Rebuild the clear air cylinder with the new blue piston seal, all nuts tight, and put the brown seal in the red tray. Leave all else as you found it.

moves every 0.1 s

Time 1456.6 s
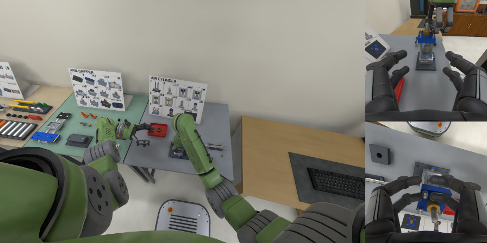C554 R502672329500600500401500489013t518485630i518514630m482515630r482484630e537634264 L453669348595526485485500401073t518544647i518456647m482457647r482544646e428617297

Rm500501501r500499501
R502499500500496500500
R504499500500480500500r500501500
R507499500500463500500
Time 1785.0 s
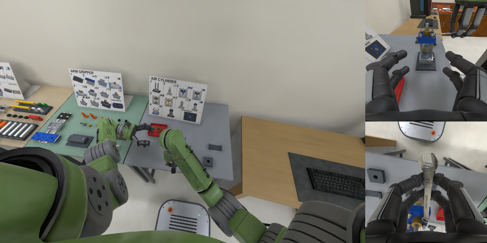C554 R491672310500600500400500495000t519496646i518504645m482503645r482495644e538633253 L453670348595526485485500401073t518544647i518456647m482457647r482544646e428618297

R495499498500506500500i500458464
R495499498500507500500
R495499499500507501500
R495499500500507501500
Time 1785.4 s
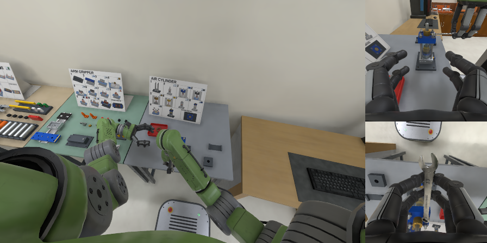C554 R488672310500600501400500506000t519496646i518504645m482503645r482495644e537634254 L454670348595526485485500401073t518544647i518456647m482457647r482544646e428618297

R495499499500506500500
R495499500500506500500
R495499500500507500500
R495499500500507500500
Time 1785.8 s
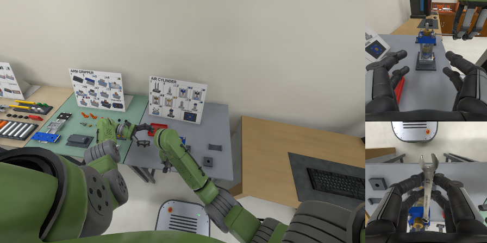C554 R486672310500600500401500515000t519496646i518504645m482503645r482495644e535634255 L454670348595526485485500401073t518544647i518456647m482457647r482544646e428618297

R495499499501506500500
R497499499501505500500
hold
hold
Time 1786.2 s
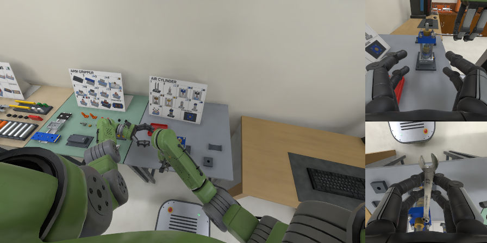C554 R484672311500600501402500522000t519496646i518504645m482503645r482495644e534634256 L454670348595526485485500401073t518544647i518456647m482457647r482544646e428618297

R499499500500502501500
R498499500500504501500
R497499500500504500500
R496499500500504500500
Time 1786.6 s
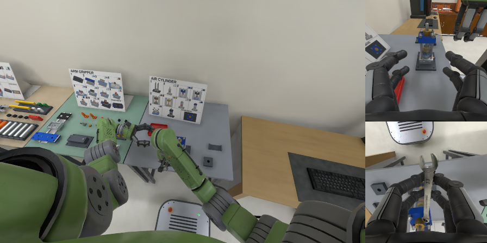C554 R484672311500600501403499526000t519496646i518504645m482503645r482495644e533634256 L454670348595526485485500401073t518544647i518456647m482457647r482544646e428618297

R496499500500505500500
R497499500500505500500
hold
hold
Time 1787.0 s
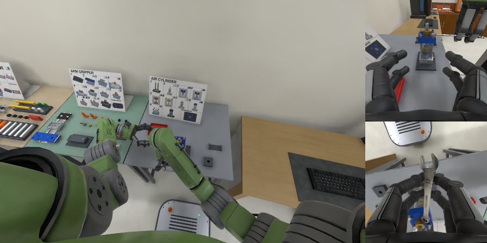C554 R482672311500600501405500532000t519496646i518504645m482503645r482495644e532633257 L454670348595526485485500401073t518544647i518456647m482457647r482544646e428618297

hold
L502500497
L502501494
L503501489
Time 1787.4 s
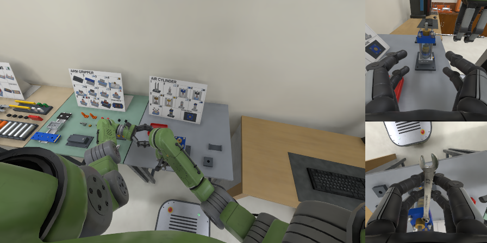C554 R482672311500600501405500532000t519496646i518504645m482503645r482495644e532633257 L454671347595526485485500401073t518544647i518456647m482457647r482544646e428618297

L505502485
L507503481
L507504478
L507504477
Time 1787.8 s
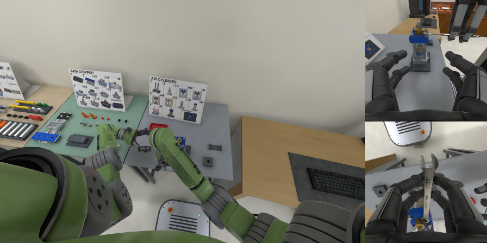C554 R482672311500600501405500532000t519496646i518504645m482503645r482495644e532633257 L456672339595526486485500401073t518544647i518456647m482457647r482544646e431619290

L507505477
L507505478
L507505478
L507505478
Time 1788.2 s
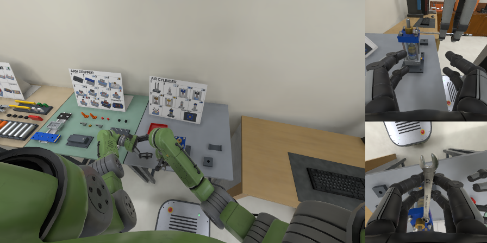C554 R482672312500600501405500532000t519496646i518504645m482503645r482495644e532633258 L458674332595526486485500401073t518544647i518456647m482457647r482544646e434619284

L508505477
L508505477
L507505478
L507504479
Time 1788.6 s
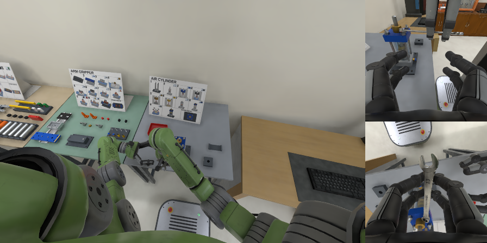C554 R482672312500600501405500532000t519496646i518504645m482503645r482495644e532633258 L461677323595526486485500401073t518544647i518456647m482457647r482544646e437619277

L507504480
L506504484
L505503488500502499500
L505501493499502498500
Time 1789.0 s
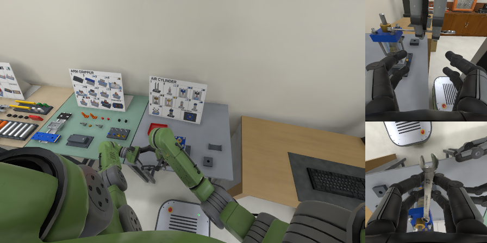C554 R482672312500600501405500532000t519496646i518504645m482503645r482495644e532633258 L463679316595525484484500401073t518544647i518456647m482457647r482544646e439619273

L505500497499502497500
L505501499500502497500
L505501499500502498500
L504500499
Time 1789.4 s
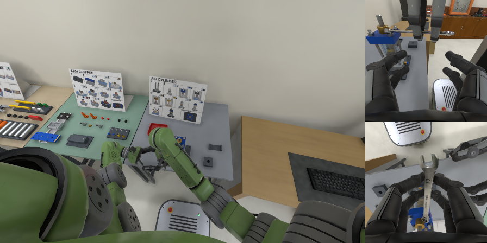C554 R482672312500600501405500532000t519496646i518504645m482503645r482495644e532633258 L465679315596522482481499402073t518544647i518456647m482457647r482544646e438619275

L503499499500501499500
L504500500500501498500
L505501500
hold
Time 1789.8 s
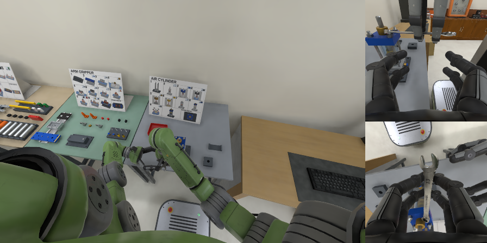C554 R482672312500600501405500532000t519496646i518504645m482503645r482495644e532634258 L466679316596520481480499402073t518544647i518456647m482457647r482544646e438619277

L502501499500500500500
L503501499500501499500
L505501500500501498500
hold
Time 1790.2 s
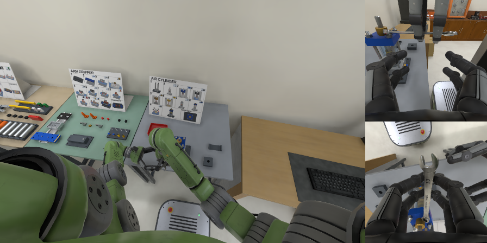C554 R482672312500600501405500532000t519496646i518504645m482503645r482495644e532633258 L467680316596518480479500402073t518544647i518456647m482457647r482544646e438619278

hold
L503500500500500500500
L505501500499501499500
hold
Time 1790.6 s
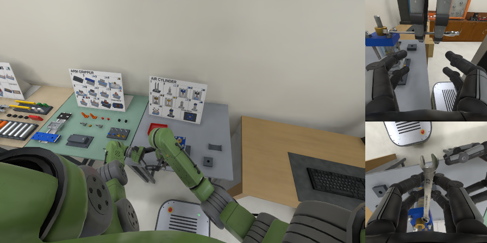C554 R482672312500600501405500532000t519496646i518504645m482503645r482495644e532634258 L468680317596516478478499402073t518544647i518456647m482457647r482544646e438620279

L502500499
L503501499500500499500
L505501499500501498500
hold
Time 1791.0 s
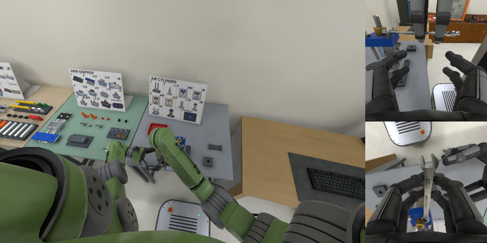C554 R482672312500600501405500532000t519496646i518504645m482503645r482495644e532634258 L470681316596515478477499403073t518544647i518456647m482457647r482544646e438621280

L502500500
L502501500
L503501500500501499500
L503501499
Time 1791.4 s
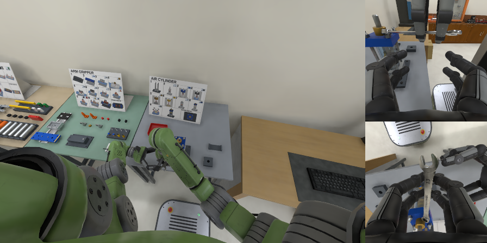C554 R482672312500600501405500532000t519496646i518504645m482503645r482495644e532634258 L470681317596514477477499403073t518544647i518456647m482457647r482544646e438621281

L503500499
hold
L501499499
hold
hold
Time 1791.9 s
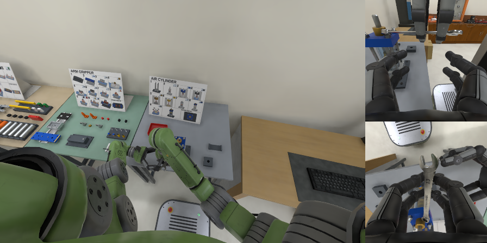C554 R482672312500600501405500532000t519496646i518504645m482503645r482495644e532633258 L471681317596514477477499403073t518544647i518456647m482457647r482544646e438621281

hold
hold
L502499498
L503498497
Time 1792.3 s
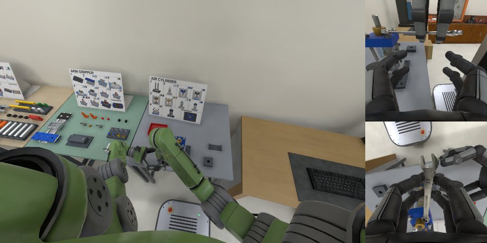C554 R482672312500600501405500532000t519496646i518504645m482503645r482495644e532633258 L471681317596514477477499403073t518544647i518456647m482457647r482544646e438621281

L504497495
L506495495501500501500
L507496494
L508496494501500501500e508502489
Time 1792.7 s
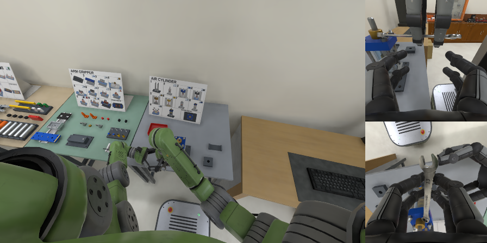C554 R482672312500600501405500532000t519496646i518504645m482503645r482495644e532633258 L473680315596515477477500403073t518544647i518456647m482457647r482544646e440621278

L509497495500500501500e508505488
L509497496
L506499497
hold
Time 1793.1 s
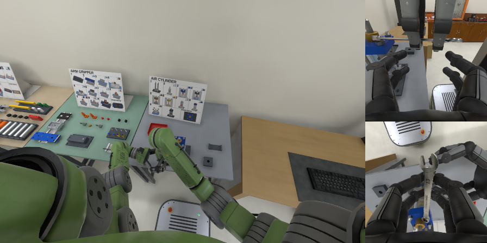C554 R482672312500600501405500532000t519496646i518504645m482503645r482495644e532633258 L476679314596516477477499403073t518544647i518456647m482457647r482544646e443622274

hold
L500499499
Re499504501 L501499498
L505499498
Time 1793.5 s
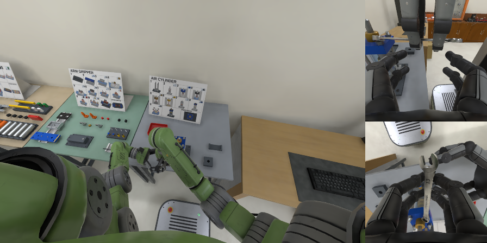C554 R482671312500600501405500532000t519496646i518504645m482503645r482495644e532633258 L476679314596516477477499403073t518544647i518456647m482457647r482544646e443621274

L508500497
L510499497
L510499497
L510499497
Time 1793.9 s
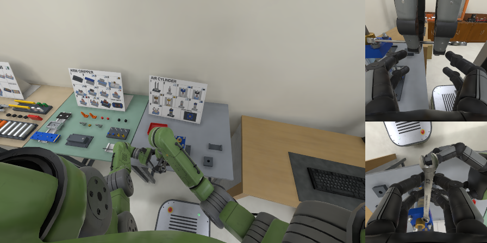C554 R482671312500600501405500532000t519496646i518504645m482503645r482495644e531633258 L479678313596516477476499403073t518544647i518456647m482457647r482544646e445622271

L509499497
L507499497
L504499498
hold
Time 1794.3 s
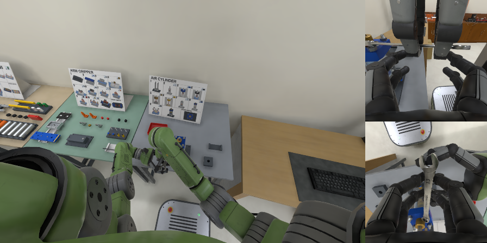C554 R482671312500600501405500532000t519496646i518504645m482503645r482495644e531633258 L481678312596516477477499403073t518544647i518456647m482457647r482544646e446623270

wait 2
L501499499
hold
L502499499
hold
L502499499
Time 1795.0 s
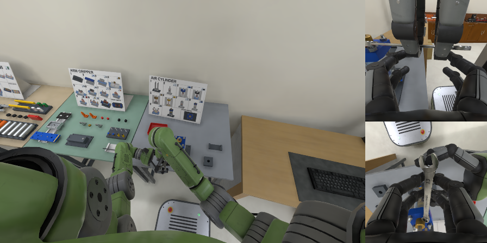C554 R482671312500600501405500532000t519496646i518504645m482503645r482495644e531633258 L482678312596516477477499403073t518544647i518456647m482457647r482544646e446623270

hold
hold
hold
L500498499
hold
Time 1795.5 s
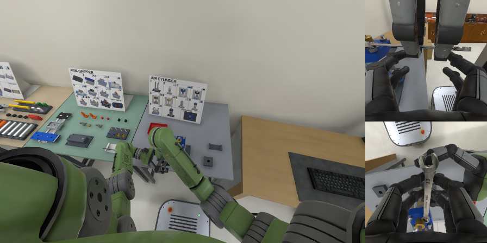C554 R482671312500600501405500532000t519496646i518504645m482503645r482495644e531633258 L482678312596516477477499403073t518544647i518456647m482457647r482544646e446622269

L501497499
hold
L501497499
hold
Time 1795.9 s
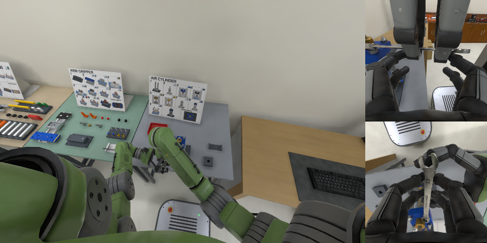C554 R482671312500600501405500532000t519496646i518504645m482503645r482495644e531633258 L482677312596516477477499403073t518544647i518456647m482457647r482544646e446622269

L500497499
hold
hold
hold
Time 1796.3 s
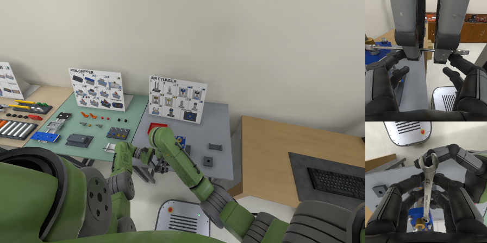C554 R482671312500600501405500532000t519496646i518504645m482503645r482495644e531633258 L482676312596516477477499403073t518544647i518456647m482457647r482544646e446621269

Rt499530479i500461469m500461468r500539470
Rt499517490i500476485m500476485r500525486
Rt500501499i500497499m500498499r500504499
Rt500495501i500505502m500507502r500496502
hold
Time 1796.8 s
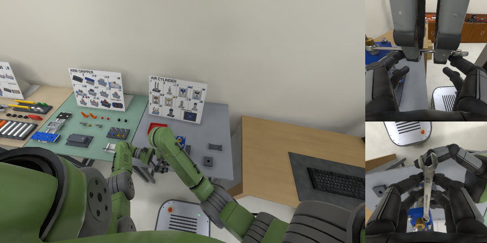C554 R482671312500600501405500532000t518492647i518507646m482507646r482492646e531633258 L482676312596515477477499403073t518544647i518456647m482457647r482544646e446621269

Rt500497500i500504501
hold
Rr500499500
hold
hold
Rt500498500i500502500m500502500r500498500
hold
Rr500498500
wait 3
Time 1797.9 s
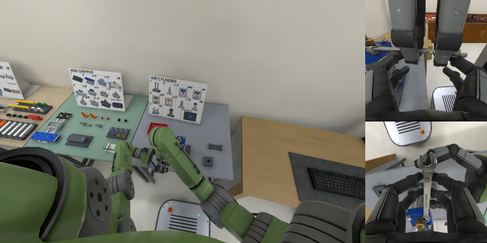C554 R482671312500600501405500532008t518488646i518512647m482512647r482488646e531633258 L482676312596515477477499403073t518544647i518456647m482457647r482544646e446621269

Rt500494500i500506500m500506500r500494500
Rt500489500i500511500m500511500r500489500
hold
hold
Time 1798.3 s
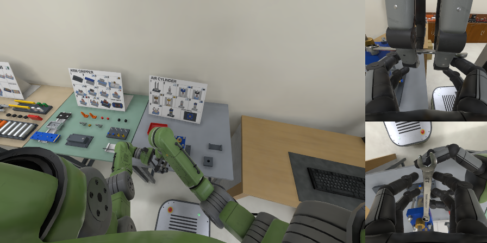C554 R482671312500600501405500532027t518478647i518521647m482521647r482479646e531633258 L482676312596515477477499403073t518544647i518456647m482457647r482544646e446621269

hold
hold
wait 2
R501499499500501501500
R501498499500501502500
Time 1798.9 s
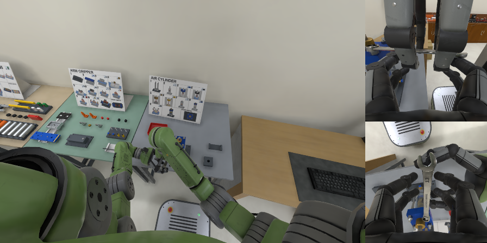C554 R482671312500600501405499532029t518477646i518523647m482523647r482477646e532634258 L482676312596515477477499403073t518544647i518456647m482457647r482544646e446621269

R501497499501501504500
R502497499501501505500
R502497499500501505500e506501497
R502497499500501505500e506500497
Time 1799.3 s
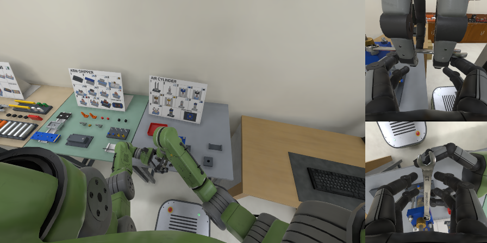C554 R482670312493600501406493534029t518477646i518523647m482523647r482477646e533635257 L482677312596515477477499403073t518544647i518456647m482457647r482544646e446622269

R501497499500501505500
R501497499500501505500
R501497500500502505500 L501499499
R502497499501502505500
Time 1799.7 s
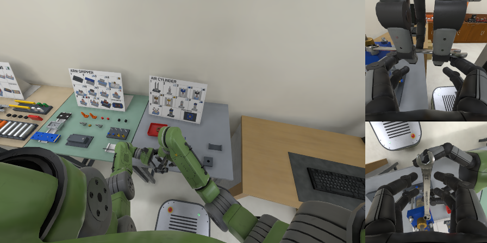C554 R482669312486599502408486536029t518477646i518523647m482523647r482477646e536636256 L482677312596515477477499403073t518544647i518456647m482457647r482544646e446622269

R501497499501501504500
R501498499500500503500
R501499499500500502500
hold
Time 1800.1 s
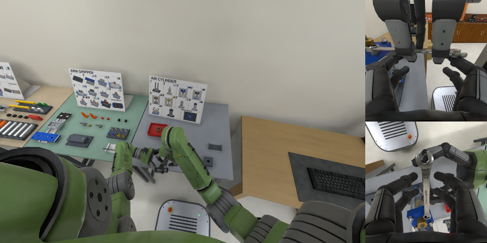C554 R482668312482598502408482536029t518477646i518523647m482523647r482477646e537637255 L482677312596516477477499403073t518544647i518456647m482457647r482544646e446622269

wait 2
Rt500505500i500495500m500494500r500505500
hold
Rt500505500i500495500m500494500
Rt500505500i500494500m500494500r500505500
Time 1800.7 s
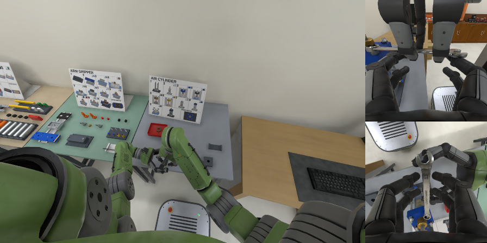C554 R482668312482598502408482536020t518482646i518518647m482517647r482482646e537637255 L482677312596515477477499403073t518544647i518456647m482457647r482544646e446622269

Rt500505500i500494500m500494500r500505500
Rt500505500i500494500m500494500r500505500
Rt500502500i500494499m500494499r500505500
Rt500499500i500499499m500499499r500505500
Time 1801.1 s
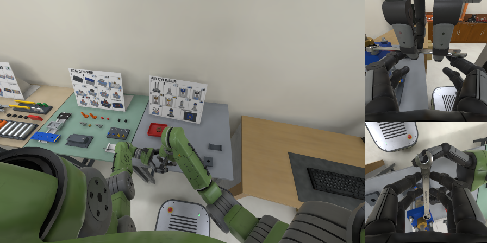C554 R482668312482598502408482536012t518486647i518514647m482513648r482486647e537637255 L482677312596515477477499403073t518544647i518456647m482457647r482544646e446622269

Rt500505498i500494497m500493497r500505498
Rt500511496i500487494m500486494r500512494
Rt500515493i500479491m500479490r500519490
Ri500479491m500478490r500519491
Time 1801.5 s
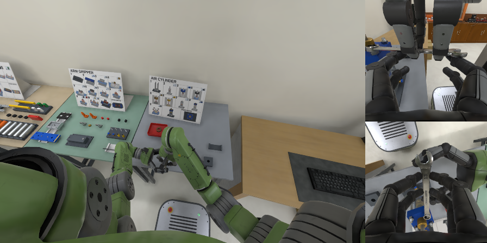C554 R482668312482598502408482536010t518487646i518513646m482512647r482488646e537637255 L482677312596515477477499403073t518544647i518456647m482457647r482544646e446622269

Rt500514494
hold
hold
Rm500479490
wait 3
Rt500517492i500475488m500474487r500523489
Rt500528484i500461475m500461474r500537476
Rt500534477i500454464m500453463r500545465
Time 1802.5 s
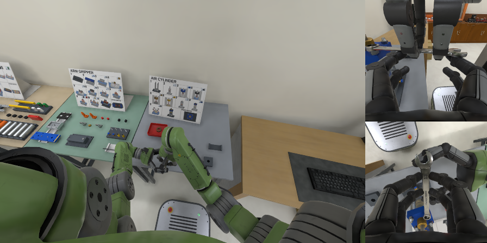C554 R482668312482598502408482536008t518487646i518512646m482511646r482488646e537637255 L482677312596515477477499403073t518544647i518456647m482457647r482544646e446622269

Rt500535477i500454464
hold
R501499499m500453463
Rt500527485i500462476m500462475r500536477
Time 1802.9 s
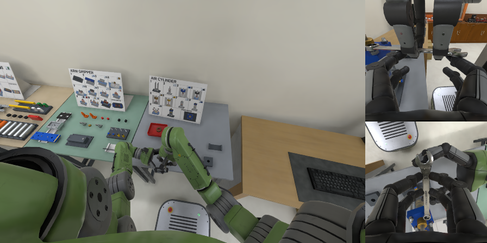C554 R482668312482598502408482536008t518488646i518512646m482511646r482489645e537637255 L482677312596515477477499403073t518544647i518456647m482457647r482544646e446622269

Rt500510496i500485494m500485494r500514494
Rt500499500i500500501m500500501r500500501
Rt500499500i500501500m500501500r500499500
Rt500499499i500501499m500501499r500499499
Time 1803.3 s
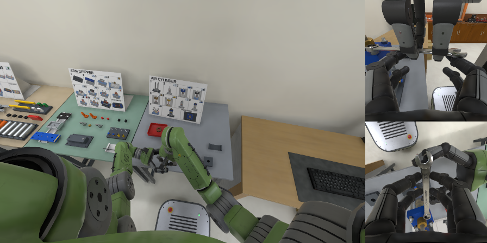C554 R482668312482598502408482536013t518485646i518514647m482513647r482486646e537637255 L482677312596515477477499403073t518544647i518456647m482457647r482544646e446622269

Rt500499499i500501499m500501499r500499499
Rt500499499i500501499m500501499r500499499
Rt500499500
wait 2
R501499499t500501500
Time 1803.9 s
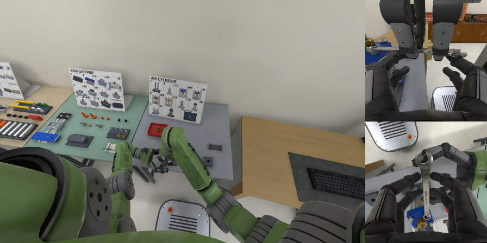C554 R482668312482598502408482536015t518484646i518515646m482515646r482485645e537637255 L482677312596515477477499403073t518544647i518456647m482457647r482544646e446622269

R501498499
hold
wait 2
Rt500503501i500496500m500496500r500502501
hold
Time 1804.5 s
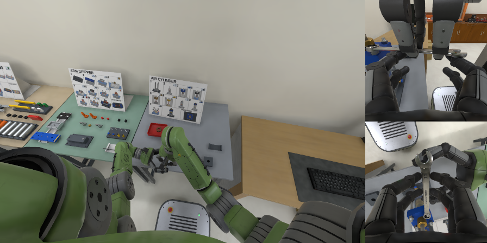C554 R482668312482598502408482536013t518485646i518514646m482514647r482485646e537637255 L482677312596515477477499403073t518544647i518456647m482457647r482544646e446622269

Rt500498500m500496500
Rt500501500i500499500m500498500r500501500
Rt500507497i500492497m500492496r500507497
Rt500513496i500486494m500485493r500515494
Rt500515493i500481491m500481490r500519491
Rt500514494m500481491r500518492
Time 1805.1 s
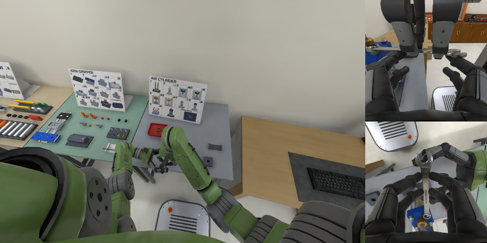C554 R482668312482598502408482536010t518487646i518513646m482512646r482487646e537637255 L482677312596515477477499403073t518544647i518456647m482457647r482544646e446622269

hold
Rt500512495r500516493
hold
Rt500505497i500490495m500489495r500511495
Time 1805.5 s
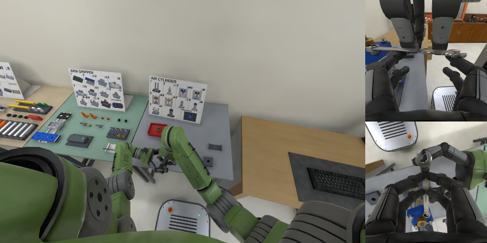C554 R482667312482598503408482536000t518492644i518508644m482507644r482490644e537637255 L482677312596515477476500403072t518544647i518456647m482457647r482544646e446622270

Rt500506498i500489495m500488495r500512495
Rt500505498i500491496m500490496r500511496
Rt500499500i500499499m500499499r500503499
Rt500492502i500508502m500508502r500494502
Rt500489502i500511502m500512502r500491502 Lt501501500
Rt500489503i500512503m500513503r500489503
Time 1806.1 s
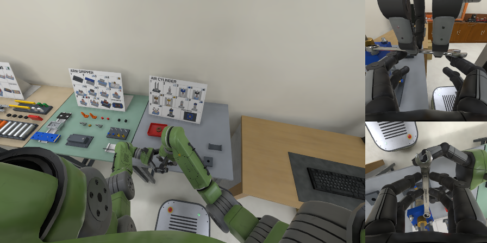C554 R482667312482598503408482536012t518485646i518513645m482512645r482487645e537637255 L482677313596515477477500403072t518544647i518456647m482457647r482544646e446622270

Rm500510502r500491502
Rt500499501i500503501m500503501r500497501
Rt500501500i500500499
Ri500499500r500501500
Rm500499500
Rr500501499 Lt500499500
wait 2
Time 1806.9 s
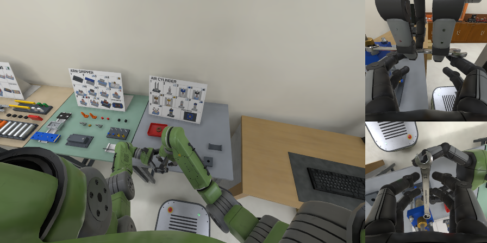C554 R482668312482598502408482536022t518481647i518519647m482519647r482481647e537637255 L482677312596515477477499403072t519544647i518456647m482457647r482544646e446622269

R501500499
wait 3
Rt500506500i500494500m500494500r500504501
hold
Rt500506500i500494500m500494500r500505500 Lt499500500
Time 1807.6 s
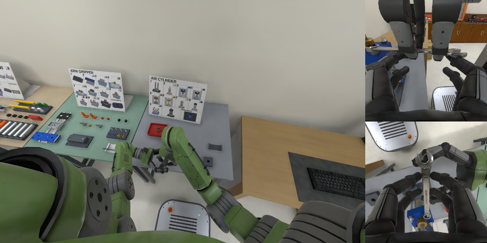C554 R482668312482598502408482536013t518486647i518515647m482515647r482484647e537637255 L482677312596515477477499403072t519544647i518456647m482457647r482544646e446622269

Ri500494500m500494500r500506500
Rt500501499i500499499m500494499r500506499
Rm500499499r500503499
Rt500508497i500490496m500492496r500508496
Rt500513495i500482493m500484493r500515493
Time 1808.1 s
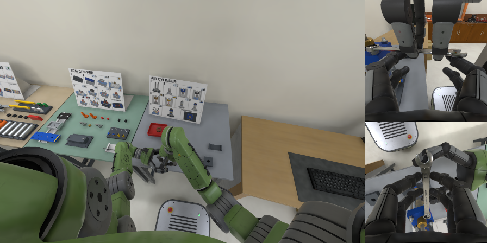C554 R482668312482598502408482536012t518486647i518514647m482513647r482487647e537637255 L482677312596515477477499403072t518544647i518456647m482457647r482544646e446622269

Rt500516494i500477490m500478490r500520491
hold
hold
Rt500515493r500519491
